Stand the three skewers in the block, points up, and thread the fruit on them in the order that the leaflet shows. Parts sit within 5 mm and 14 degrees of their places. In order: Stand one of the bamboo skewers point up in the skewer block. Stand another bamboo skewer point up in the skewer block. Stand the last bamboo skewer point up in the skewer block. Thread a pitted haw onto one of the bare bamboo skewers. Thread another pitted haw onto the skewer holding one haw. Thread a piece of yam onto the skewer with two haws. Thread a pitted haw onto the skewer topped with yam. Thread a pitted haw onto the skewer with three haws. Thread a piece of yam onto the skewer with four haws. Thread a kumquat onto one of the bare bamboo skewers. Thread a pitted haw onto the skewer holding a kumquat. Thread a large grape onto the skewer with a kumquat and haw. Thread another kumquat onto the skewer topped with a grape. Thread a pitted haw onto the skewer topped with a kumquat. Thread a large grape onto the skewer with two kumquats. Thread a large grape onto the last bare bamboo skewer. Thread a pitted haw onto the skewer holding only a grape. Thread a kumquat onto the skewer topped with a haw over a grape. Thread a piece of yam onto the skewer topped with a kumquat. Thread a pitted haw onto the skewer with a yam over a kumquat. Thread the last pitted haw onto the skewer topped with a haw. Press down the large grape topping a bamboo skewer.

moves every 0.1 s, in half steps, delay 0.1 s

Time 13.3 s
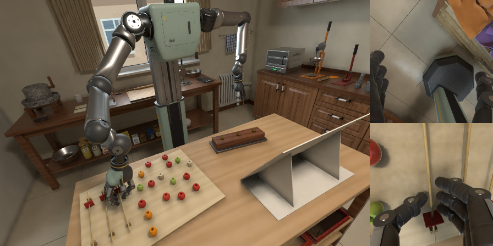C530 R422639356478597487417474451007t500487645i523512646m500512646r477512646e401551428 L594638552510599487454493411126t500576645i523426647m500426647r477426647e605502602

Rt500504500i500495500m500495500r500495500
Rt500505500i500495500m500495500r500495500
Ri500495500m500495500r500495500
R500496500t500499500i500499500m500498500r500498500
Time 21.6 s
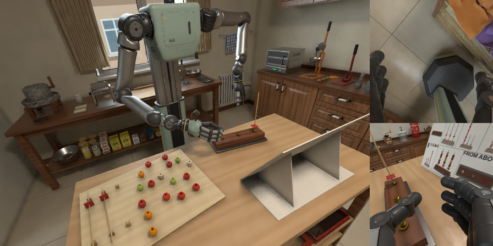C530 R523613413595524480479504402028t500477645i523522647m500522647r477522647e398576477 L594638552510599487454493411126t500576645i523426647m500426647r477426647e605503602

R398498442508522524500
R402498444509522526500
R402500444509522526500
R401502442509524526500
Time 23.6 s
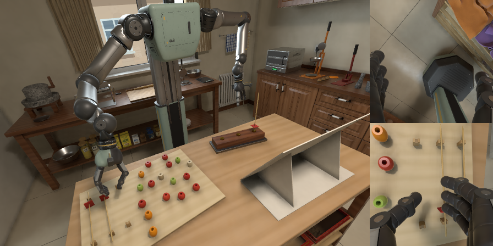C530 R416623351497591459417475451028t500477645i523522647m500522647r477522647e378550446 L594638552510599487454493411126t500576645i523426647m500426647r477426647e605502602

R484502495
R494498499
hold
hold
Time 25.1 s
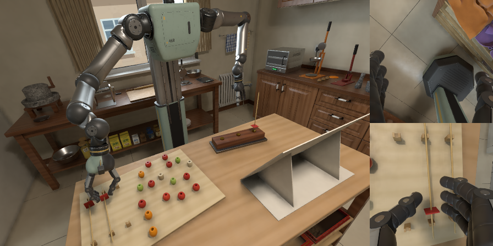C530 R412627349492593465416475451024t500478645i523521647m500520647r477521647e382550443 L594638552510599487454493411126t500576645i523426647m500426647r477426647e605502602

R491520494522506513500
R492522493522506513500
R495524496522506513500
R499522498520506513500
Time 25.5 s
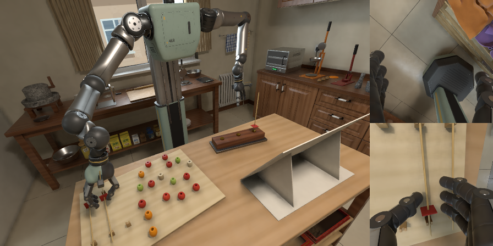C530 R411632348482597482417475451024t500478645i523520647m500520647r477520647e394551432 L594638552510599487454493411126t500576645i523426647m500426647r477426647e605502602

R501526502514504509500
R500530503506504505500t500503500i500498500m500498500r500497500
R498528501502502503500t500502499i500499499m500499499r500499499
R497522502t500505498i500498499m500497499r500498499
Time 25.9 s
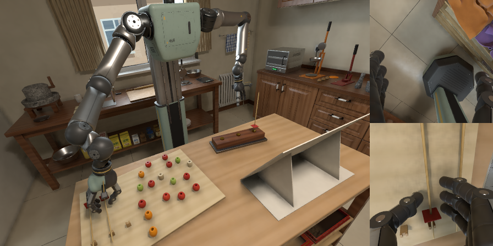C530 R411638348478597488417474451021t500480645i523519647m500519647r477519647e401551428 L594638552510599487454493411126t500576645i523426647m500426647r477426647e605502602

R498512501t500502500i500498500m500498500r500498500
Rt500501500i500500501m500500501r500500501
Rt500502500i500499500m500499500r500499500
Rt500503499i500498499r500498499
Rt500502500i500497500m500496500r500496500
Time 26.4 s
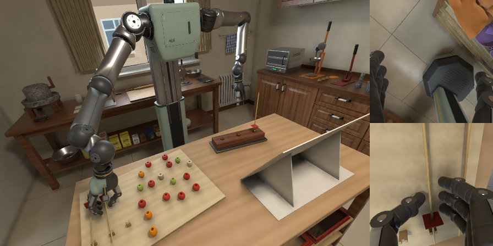C530 R411639348478597488417474451017t500483644i523518646m500518646r477517646e402551428 L594638552510599487454493411126t500576645i523426647m500426647r477426647e605502602

Rt500504500i500496500m500495500r500496500
Ri500496500r500496500
Rt500504501i500495500m500495500r500495500
Rt500504500i500496500m500495500r500495500
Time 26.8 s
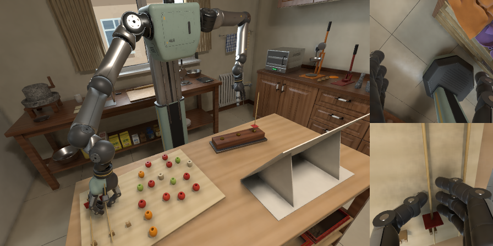C530 R411639348478597487417474451008t500486645i523513646m500513647r477513646e402551428 L594638552510599487454493411126t500576645i523426647m500426647r477426647e605502602

Rt500504500i500496500m500495500r500495500
Rt500505500i500495500m500495500r500495500
Rt500499500m500495500r500495500
R500496503t500499500i500495500m500495500r500495500
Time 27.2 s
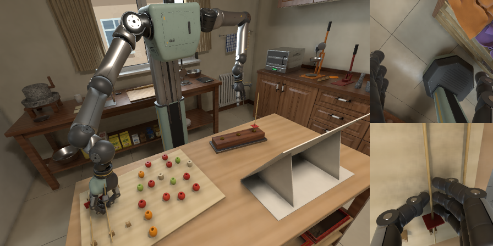C530 R411639348478597487417474451001t500489645i523509647m500508647r477508647e402551428 L594638552510599487454493411126t500576645i523426647m500426647r477426647e605502602

R502486503t500502499i500499500m500499499r500499499
R509474506t500506498m500499499
R529456515499498498500i500500499r500500499
R552442529498496494500
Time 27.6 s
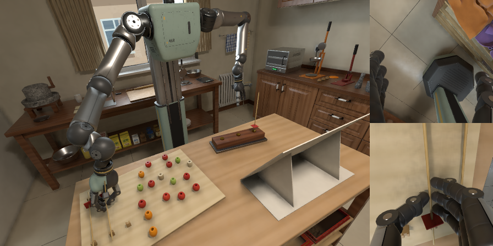C530 R415632350479597486417475450001t500489645i523508647m500508647r477508646e401552429 L594638552510599487454493411126t500576645i523426647m500426647r477426647e605502602

R569438541495492486500i500498499e486510518
R577438545490486477500e450486517
R575450549487480467500e425476530
R571462551487474460500
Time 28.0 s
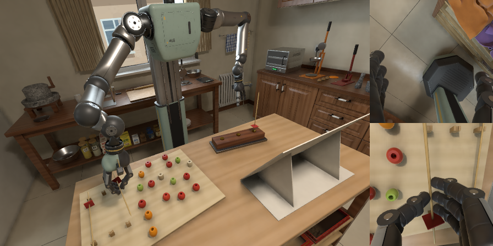C530 R432621360499597477420485442001t500490645i523508646m500508647r477508647e391551434 L594638552510599487454493411126t500576645i523426647m500426647r477426647e605502602

R570468550486472458500
R571470547485472456500
R575472546485472456500e468530577
R579476548483472455500e485540579
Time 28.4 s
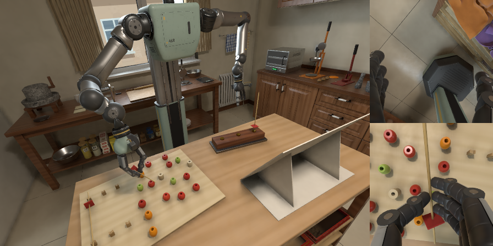C530 R449614370534589469431501427001t500490645i523508646m500508647r477508647e380554449 L594638552510599487454493411126t500576645i523426647m500426647r477426647e605502602

R580478550482472456500e494540578
R579478551482472456500
R581478551483474458500
R587482555483474458500
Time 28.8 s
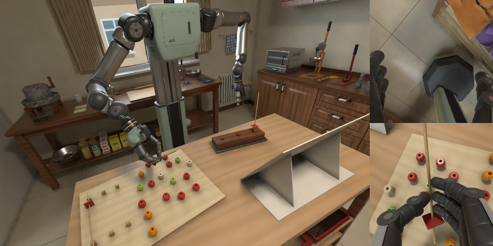C530 R468609381566569469450510414001t500490645i523508646m500508647r477508647e380562464 L594638552510599487454493411126t500576645i523426647m500426647r477426647e605503602

R592484558483474458500
R592484558483474460500
R594486561484476462500
R594488561485478464500e534526525
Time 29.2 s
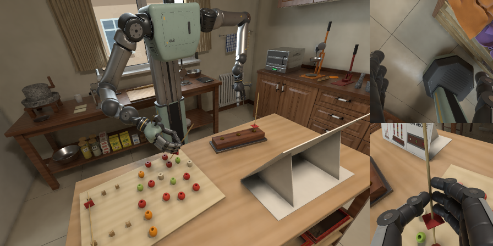C530 R486606392585547476467511406001t500490645i523508646m500508647r477508647e387570474 L594638552510599487454493411126t500576645i523426647m500426647r477426647e605503602

R598490563486478465500e535524516
R594492561487480467500
R593494563488482471500
R594496561488484474500
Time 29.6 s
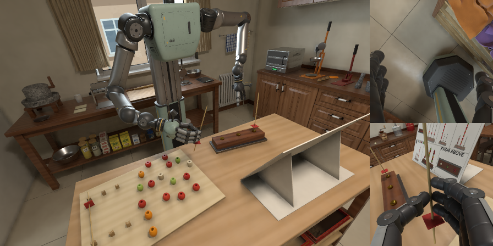C530 R508604405596523486484507402001t500490645i523508646m500508647r477508647e396576477 L594638552510599487454493411126t500576645i523426647m500426647r477426647e605503602

R594496561490484477500
R593494563491486479500
R590496562494488482500
R594498564494490485500
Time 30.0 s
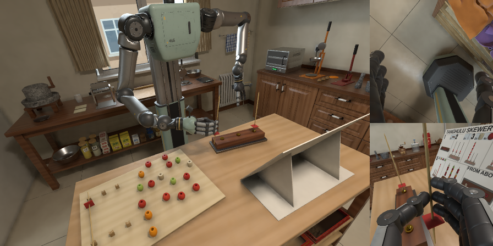C530 R531603421600505496496502400001t500490645i523508646m500508647r477508647e409581478 L595638552510599487454493411126t500576645i523426647m500426647r477426647e605503602

R593496563494494489500
R591496564498496494500
R584496562499498496500t500503499m500497499r500498499
R573496553
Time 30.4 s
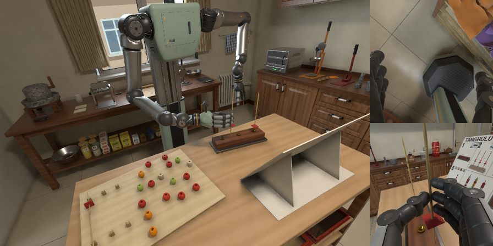C530 R549603433600500499499500400001t500490645i523508646m500508647r477508647e422584482 L595638552510599487454493411126t500576645i523426647m500426647r477426647e605503602

R552496539
R529496521
R510498510
R501498504
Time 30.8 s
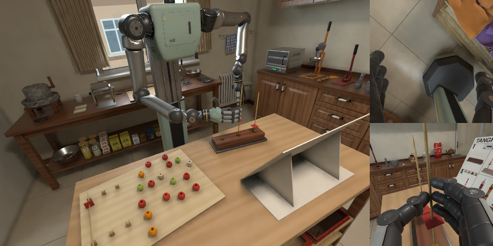C530 R557602439600500499499500400001t500489645i523508646m500508647r477508646e427585485 L595638552510599487454493411126t500576645i523426647m500426647r477426647e605503602

hold
hold
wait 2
R494498499
hold
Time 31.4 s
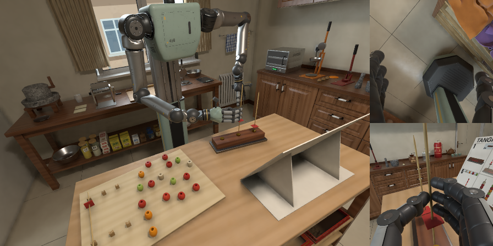C530 R557602439600500499499500400001t500489645i523508646m500508647r477508646e427585485 L595638552510599487454493411126t500576645i523426647m500426647r477426647e605503602

hold
hold
R497506500
R497516500497498500500
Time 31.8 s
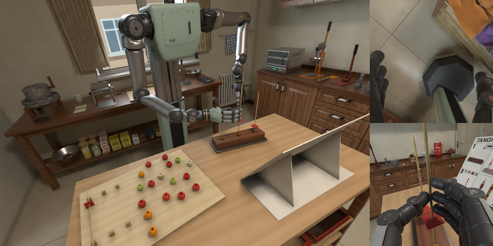C530 R557603439600500499499500400001t500489645i523508646m500508647r477508646e427585485 L594638552510599487454493411126t500576645i523426647m500426647r477426647e605503602

R497522500
R497522500
R498526501
R498528501
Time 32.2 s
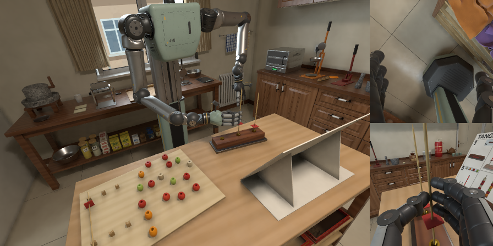C530 R557609439600500500500499400001t500489645i523508646m500508647r477508646e428585483 L594638552510599487454493411126t500576645i523426647m500426647r477426647e605503602

R498532501
R497536500t500503499m500498499r500499500
R497530500t500501500i500499500m500499500
R497520500t500499500i500501500m500501500r500501500
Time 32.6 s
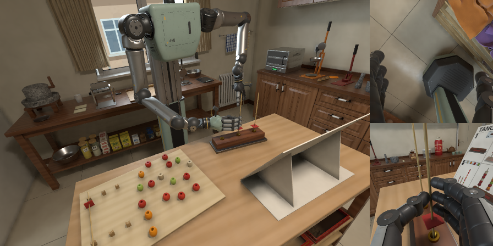C530 R557616438600500500500499400001t500489645i523508647m500508647r477508647e430585481 L595638552510599487454493411126t500576645i523426647m500426647r477426647e605503602

hold
R497502502t500499500i500501500m500501500r500501500
Rt500499500i500502500m500502500r500502500
Rt500497500i500503500m500503500r500504500
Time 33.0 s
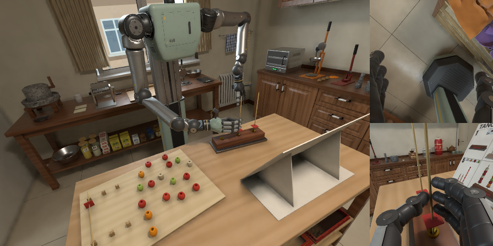C530 R557617439600500500500499400003t500488645i523510647m500509647r477509647e430585481 L594638552510599487454493411126t500576645i523426647m500426647r477426647e605503602

Rt500494500i500507500m500508500r500507500
Rt500491500i500509500m500510500r500510500
Rt500490500i500510500m500510500r500510500
R496498498
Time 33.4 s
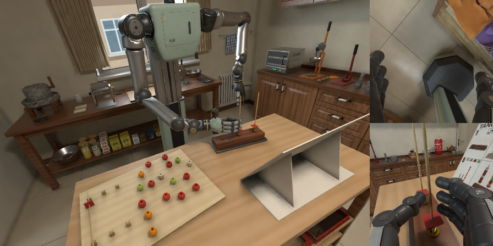C530 R557617439600500500500499400020t500480645i523518647m500518647r477518646e430585481 L595638552510599487454493411126t500576645i523426647m500426647r477426647e605503602

R486498495
R472498489
R447502480
R427502470500502500500
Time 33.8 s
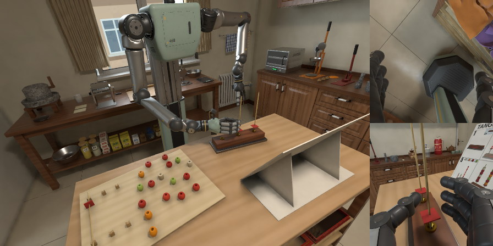C530 R552617436600500500500499400027t500476645i523522647m500521647r477522647e426584480 L595638552510599487454493411126t500576645i523426647m500426647r477426647e605503602

R407502463501502502500
R397502457501504504500
R393502455503506508500
R395500454504510509500
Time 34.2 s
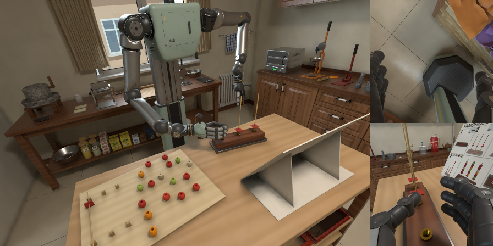C530 R531618427600504496496500400028t500476645i523522647m500522647r477522647e412582480 L594638552510599487454493411126t500576645i523426647m500426647r477426647e605503602

R395500454505514514500
R395500454506516518500
R395500454507518520500
R398500455509520521500
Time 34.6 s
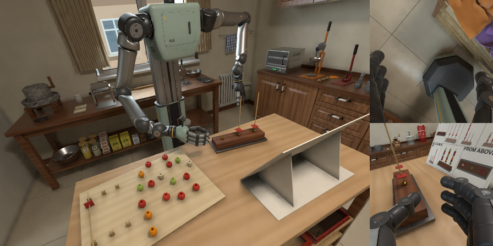C530 R508618417597517485485503401028t500476645i523522647m500522647r477522647e398577485 L594638552510599487454493411126t500576645i523426647m500426647r477426647e605503602

R397498453510520523500
R399498453508520524500
R401498455508522524500
R399500453508524524500
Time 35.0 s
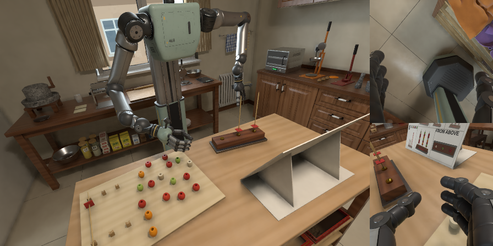C530 R486618406589536472468506405028t500476645i523522647m500522647r477522647e387571489 L594638552510599487454493411126t500576645i523426647m500426647r477426647e605503602

R400500451509524526500
R400500448511524527500
R402498447511524527500
R403498445512526529500
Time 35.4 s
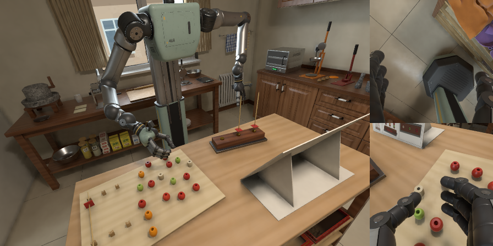C530 R464619394574555461451505413028t500476645i523522647m500522647r477522647e379565489 L594638552510599487454493411126t500576645i523426647m500426647r477426647e605503602

R406500443510526530500e469474473
R408502442510526530500e473474465
R407502440511528532500e480476457
R410502441511528532500e484478449
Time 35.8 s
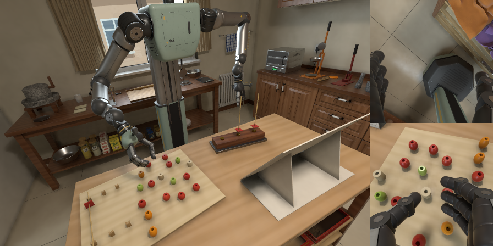C530 R444620381551572454434498425028t500476645i523522647m500522647r477522647e373560482 L594638552510599487454493411126t500576645i523426647m500426647r477426647e605502601

R410504438511528532500
R412504434513528533500
R415506434513528533500
R414504430513528533500
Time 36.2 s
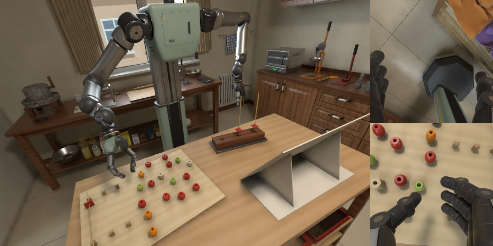C530 R424621367522586453421487439028t500476645i523522647m500522647r477522647e372556467 L594638552510599487454493411126t500576645i523426647m500426647r477426647e605503602

R417504427512526529500
R422504426509522526500
R430506430507516520500
R443504438504510512500e519480443
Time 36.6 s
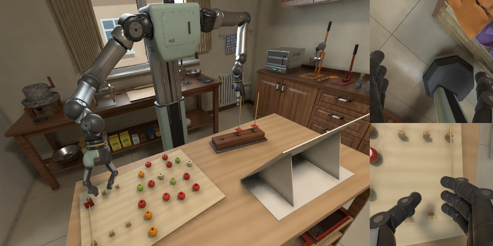C530 R407623351499591458416476451028t500476645i523522647m500522647r477522647e377552451 L594638552510599487454493411126t500576645i523426647m500426647r477426647e605503602

R459502453
R477500470
R492500489
hold
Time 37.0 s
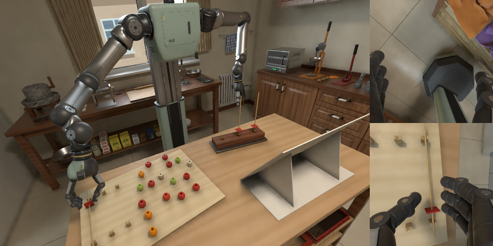C530 R401624343496591459416475453028t500476645i523522647m500522647r477522647e380550445 L594638552510599487454493411126t500576645i523426647m500426647r477426647e605502602

hold
hold
hold
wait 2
R501498502
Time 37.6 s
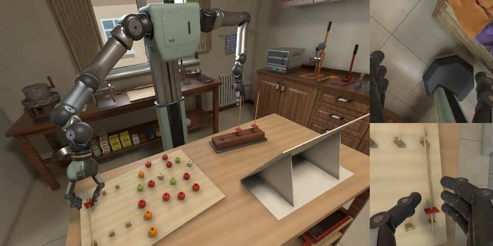C530 R401624343496591459416475453028t500476645i523522647m500522647r477522647e379550445 L594638552510599487454493411126t500576645i523426647m500426647r477426647e605503602

hold
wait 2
R496504501502502503500t500503499i500499500m500498499
R493510498506502505500t500505499i500498500m500497499r500498500
R494516495513502508500t500502500i500499500m500498500r500499500
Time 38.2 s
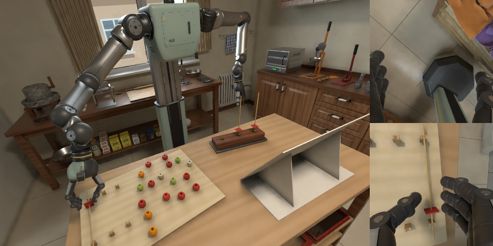C530 R400625343493592462416474453023t500478645i523521647m500520646r477521647e381550443 L594638552510599487454493411126t500576645i523426647m500426647r477426647e605503602

R492518493517504510500t500503499i500498500m500498500r500498500
R492520493521506511500t500499500i500499500m500501500r500499500
R496522495522506513500m500501500
R498522497522504513500
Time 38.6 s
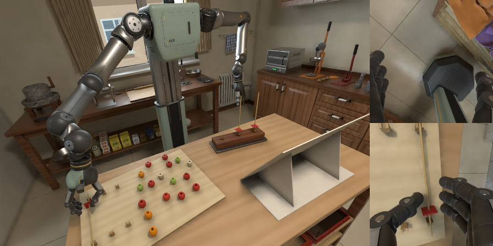C530 R399630341485596475416475452023t500479645i523520647m500520647r477520646e391549433 L594638552510599487454493411126t500576645i523426647m500426647r477426647e605503602

R500522500520504513500
R500524500514502509500
R501530502509502506500t500501500i500498500m500498500r500499500
R500528503t500502500i500499500m500499500
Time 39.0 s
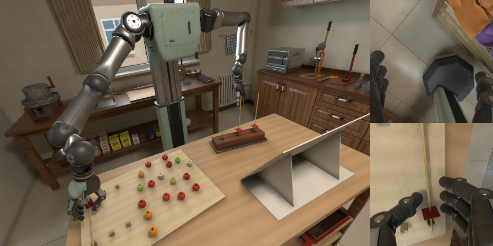C530 R399637341478597488417475451023t500479645i523519647m500519647r477519646e401548425 L594638552510599487454493411126t500576645i523426647m500426647r477426647e605502602

R500522503t500503499i500498499m500498499
R497510502t500501500i500499500m500499500r500499500
Ri500501500m500501500
R500500503t500502500i500499500m500499500r500499500
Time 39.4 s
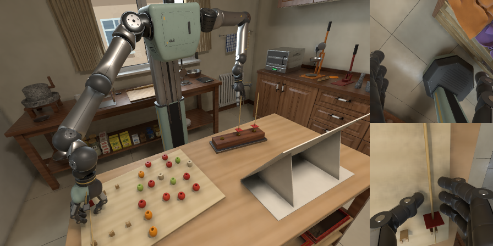C530 R399639341478597487417475451020t500481644i523518646m500518646r477518646e403548425 L594638552510599487454493411126t500576645i523426647m500426647r477426647e605502602

hold
Rt500502500i500497500m500497500r500498500
Ri500499500m500499500r500499500
hold
Rt500503500i500497500m500497500r500496500
Rt500504500i500496500m500496500
Ri500496500m500496500r500496500
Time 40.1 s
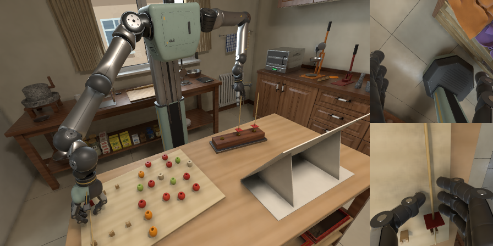C530 R399639341478597487417475451012t500484644i523514646m500514646r477514646e403548425 L594638552510599487454493411126t500576645i523426647m500426647r477426647e605502602

Rt500504500i500496500m500496500r500495500
Rt500504500i500496500m500496500
Ri500496500m500496500r500495500
Rt500504500i500495500m500495500r500495500
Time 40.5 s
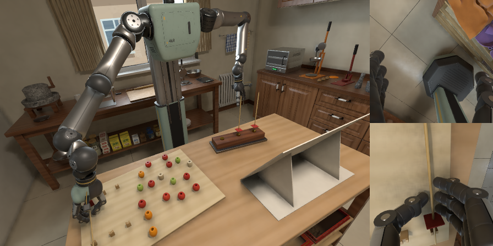C530 R399639341478597487417475451004t500488644i523510646m500510646r477510647e403548425 L594638552510599487454493411126t500576645i523426647m500426647r477426647e605502602

Rt500504500i500495500m500495500r500495500
Rt500501500i500495500m500495500r500495500
Ri500499499m500500499r500499499
R500496503t500503499m500500499r500499499
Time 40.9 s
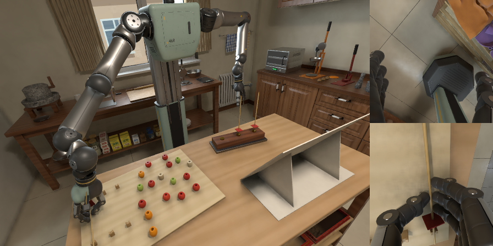C530 R399639341478597487417475451001t500489645i523508647m500508647r477508647e403548425 L594638552510599487454493411126t500576645i523426647m500426647r477426647e605502602

R502486503
R508472507i500498499m500499499r500498499
R525456519499498498500m500498500
R543446533499496496500
